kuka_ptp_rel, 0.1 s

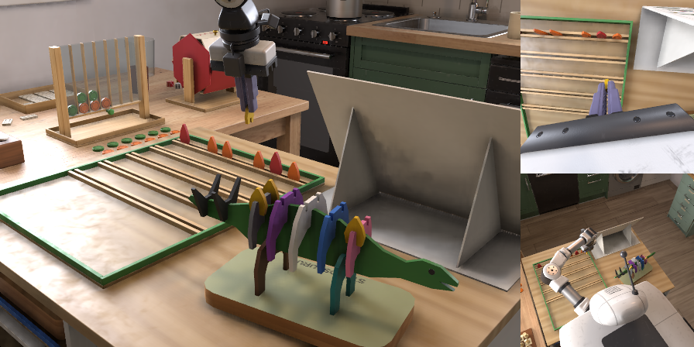R joints -27 109 97 97 86 79 -81, 783 -178 200, 24 5 -97, 19 -98 -1, 5. Torso joints 649. Base. Camera -56 -838 487, 74 56 -37, 60 -80 0

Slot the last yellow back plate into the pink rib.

PTP_REL {A1 1.49, A2 -0.09, A3 -0.86, A4 1.00, A5 0.06, A6 -0.10, A7 2.94}
GRIP(0.0)
